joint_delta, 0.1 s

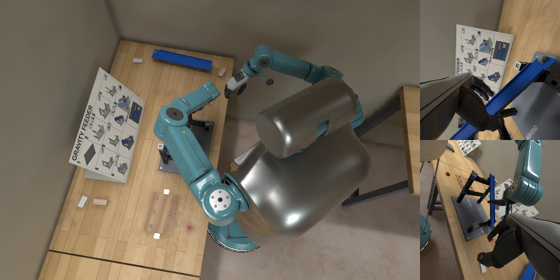R joints 39 42 -42 112 73 -73 -28, 411 -139 210, 0 0 -100, 25 97 0, 21, tips 15 22 125, 15 73 125, 6 43 74. L joints 86 -2 -121 72 73 -106 109, 435 134 160, -40 44 -80, -73 -69 -2, 50, tips 15 -15 124, 21 -79 125, 4 -79 125. Torso joints 385. Base. Camera -2 355 1282, 26 -25 -93, -59 -81 5

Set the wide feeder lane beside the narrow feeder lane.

R502501501503501498503501t500500500i500500500m500500500 L498499534489481472481501t500500500i500500500m500500500 T498 B500500500
